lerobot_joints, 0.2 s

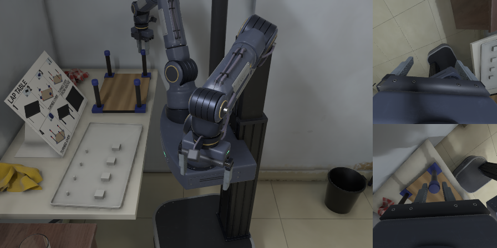R joints 49 9 -24 93 -3 60 64, 178 -609 158, 0 0 -100, -70 71 0, 37. L joints 34 -29 -17 113 -21 80 2, 123 448 268, 0 0 -100, 78 -62 0, 110. Torso joints 505. Base. Camera 303 1082 918, -16 -79 -59, -98 20 0
{"right_j1.pos": 49.4, "right_j2.pos": 8.6, "right_j3.pos": -23.9, "right_j4.pos": 92.9, "right_j5.pos": -2.8, "right_j6.pos": 60.2, "right_j7.pos": 64.0, "right_grip.pos": 34, "left_j1.pos": 34.5, "left_j2.pos": -29.4, "left_j3.pos": -17.0, "left_j4.pos": 112.8, "left_j5.pos": -21.0, "left_j6.pos": 79.9, "left_j7.pos": 1.8, "left_grip.pos": 100, "t1.pos": 505.3, "forward.pos": 0.0, "left.pos": 0.0, "turn_left.pos": 0.0}

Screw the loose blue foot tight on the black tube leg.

{"right_j1.pos": 51.8, "right_j2.pos": 8.6, "right_j3.pos": -21.2, "right_j4.pos": 92.7, "right_j5.pos": -3.4, "right_j6.pos": 60.2, "right_j7.pos": 33.0, "right_grip.pos": 34, "left_j1.pos": 34.5, "left_j2.pos": -29.4, "left_j3.pos": -17.0, "left_j4.pos": 112.8, "left_j5.pos": -20.9, "left_j6.pos": 79.9, "left_j7.pos": 1.8, "left_grip.pos": 100, "t1.pos": 505.3, "forward.pos": 0.2, "left.pos": 0.1, "turn_left.pos": 0.0}
